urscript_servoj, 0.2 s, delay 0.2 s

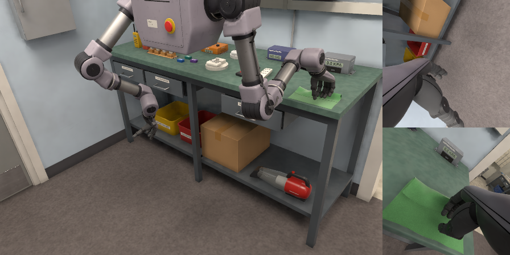R joints -1 10 112 5 -75 10, 471 -327 908, -1 0 -100, 99 -10 -1, 18, tips 15 32 124, 22 64 125, 5 67 125, -12 62 122, -31 63 110. L joints -54 14 109 157 54 -165, -18 328 695, -50 46 -73, -85 -11 51, 96, tips 15 12 123, 26 -105 124, 5 -106 125, -16 -106 122, -40 -102 103. Torso joints 529. Base. Camera -727 -780 1486, 59 62 -51, 69 -72 -8
servoj([-0.0099, 0.1823, 1.9621, 0.0840, -1.3151, 0.1703]) # right
rq_move(207) # right
set_thumb([0.015, 0.032, 0.124]) # right
set_index([0.022, 0.064, 0.125]) # right
set_middle([0.005, 0.067, 0.125]) # right
set_ring([-0.012, 0.062, 0.122]) # right
set_little([-0.031, 0.063, 0.110]) # right
servoj([-0.9508, 0.2469, 1.8981, 2.7373, 0.9428, -2.8811]) # left
rq_move(0) # left
set_thumb([0.015, 0.012, 0.123]) # left
set_index([0.026, -0.105, 0.124]) # left
set_middle([0.005, -0.106, 0.125]) # left
set_ring([-0.016, -0.106, 0.122]) # left
set_little([-0.040, -0.102, 0.103]) # left
set_torso([0.529])
set_base([0.000, 0.000, 0.0000])

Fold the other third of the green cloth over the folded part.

servoj([-0.0071, 0.1499, 1.9668, 0.0685, -1.3221, 0.1410]) # right
rq_move(236) # right
set_thumb([0.016, 0.041, 0.121]) # right
set_index([0.022, 0.058, 0.124]) # right
set_middle([0.005, 0.063, 0.124]) # right
set_ring([-0.012, 0.061, 0.122]) # right
set_little([-0.031, 0.062, 0.110]) # right
servoj([-0.9503, 0.2484, 1.8975, 2.7381, 0.9427, -2.8803]) # left
set_base([0.000, 0.000, -0.0001])
